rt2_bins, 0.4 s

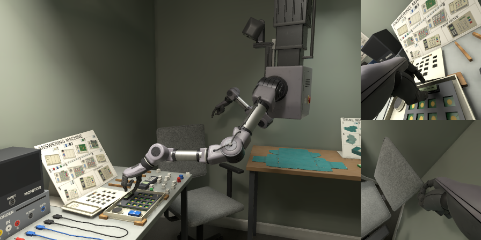R 592 -425 258, 0 0 -100, 100 0 0, 0, tips 33 78 94, 26 110 121, 5 40 64, -11 37 59, -27 36 54. L 525 657 56, 14 10 -99, -81 -57 -17, 9, tips 15 -29 125, 22 -63 126, 5 -43 74, -11 -40 66, -27 -37 59. Base. Camera -322 1513 543, 55 -82 -14, -83 -55 -1

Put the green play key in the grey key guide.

0 128 128 128 128 128 128 255 128 128 128 128 128 128 128 128 128 128 128 128 128 128 128 117 73 137 116 144 164 224 128 129 128 128 127 128 128 128 128 128 128 128 128 128 128 128 128 128
